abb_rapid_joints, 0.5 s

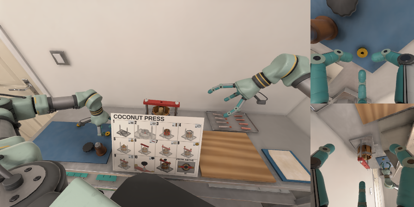R joints 90 23 -75 60 -101 99 37, 629 -63 284, 0 56 -83, -86 42 28, 130, tips 0 -73 147, 63 36 147, -63 36 147. L joints 69 85 -89 108 -123 85 90, 353 498 65, 0 0 -100, -1 100 0, 43, tips 0 30 132, 26 -15 132, -25 -15 133. Torso joints 441. Base. Head 26 40. Camera 102 40 636, 69 33 -65, 44 -90 0
T_ROB_R: MoveAbsJ [89.8,23.0,-74.5,60.0,-101.2,99.0,37.1], vmax, fine, tool0;
T_ROB_R: g_MoveTo 129.6;
T_ROB_R: Set_thumb [0.0,-73.0,146.7];
T_ROB_R: Set_index [62.7,36.3,147.1];
T_ROB_R: Set_middle [-63.3,36.3,146.9];
T_ROB_L: MoveAbsJ [69.0,84.9,-88.9,108.1,-123.1,85.3,90.3], vmax, fine, tool0;
T_ROB_L: g_MoveTo 43.3;
T_ROB_L: Set_thumb [0.0,29.7,132.3];
T_ROB_L: Set_index [25.8,-14.8,132.2];
T_ROB_L: Set_middle [-25.5,-14.9,132.8];
Set_torso [441.2];
Set_base [0.0,0.0,0.0];
Set_head [25.8,40.1];

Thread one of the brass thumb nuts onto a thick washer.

T_ROB_R: MoveAbsJ [89.8,23.1,-74.5,60.1,-101.2,99.0,37.2], vmax, fine, tool0;
T_ROB_R: g_MoveTo 129.3;
T_ROB_R: Set_thumb [0.0,-73.3,146.0];
T_ROB_R: Set_index [62.5,36.5,146.7];
T_ROB_R: Set_middle [-62.7,36.6,146.8];
T_ROB_L: MoveAbsJ [68.4,84.8,-89.1,107.8,-123.0,84.3,90.8], vmax, fine, tool0;
T_ROB_L: g_MoveTo 43.1;
T_ROB_L: Set_thumb [0.0,29.6,132.3];
T_ROB_L: Set_index [25.8,-14.9,132.1];
T_ROB_L: Set_middle [-25.6,-15.1,132.9];
Set_base [-0.1,0.1,0.0];
